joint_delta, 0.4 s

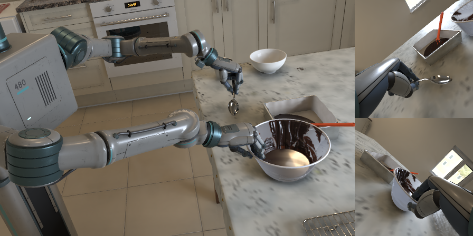R joints 89 10 71 78 19 36 -111, 645 164 85, 34 24 -91, 74 53 42, 0, tips 15 39 122, 21 53 120, 5 52 123, -13 56 119, -27 63 108. L joints 151 117 31 111 -112 -70 56, 498 486 78, 13 -4 -99, -90 -42 -10, 0, tips 16 -45 121, 24 -54 121, 6 -51 122, -8 -30 74, -17 -32 65. Torso joints 742. Camera 835 -559 683, -41 74 -53, 90 41 -13

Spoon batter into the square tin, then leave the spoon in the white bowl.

R500500500499500500500500t501511496i500498499m500494497r500500500 L497446532509549563444500t501490496i499504498m500505497r500502494l500501495
